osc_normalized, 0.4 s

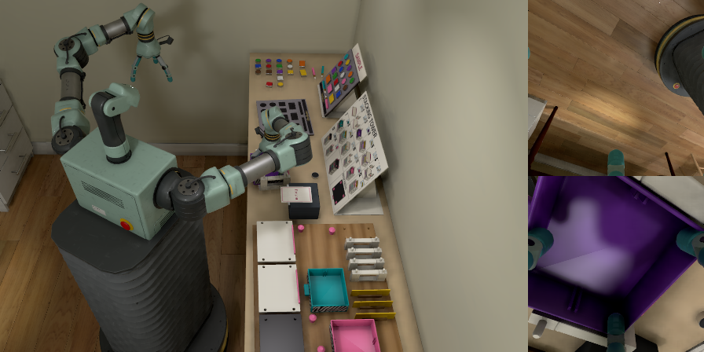R 562 -206 60, 0 0 -100, 59 -81 -1, 110, tips 0 -64 146, 54 31 148, -54 31 148. L 561 329 308, 0 0 -100, 0 -100 0, 142, tips 0 82 147, 71 -41 147, -71 -41 147. Base. Camera -588 -769 1391, 60 31 -74, 48 -88 2

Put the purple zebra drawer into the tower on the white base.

[0.073, -0.105, -0.011, 0.000, 0.000, 0.000, -1.00, 0.000, 0.000, 0.000, 0.000, 0.000, 0.000, 0.000, 0.000, 0.000, 0.000, 0.000, 0.000, 0.000, 0.000, 0.000, -1.00, 0.000, 0.000, 0.000, 0.000, 0.000, 0.000, 0.000, 0.000, 0.000, 0.000, 0.000, 0.000]
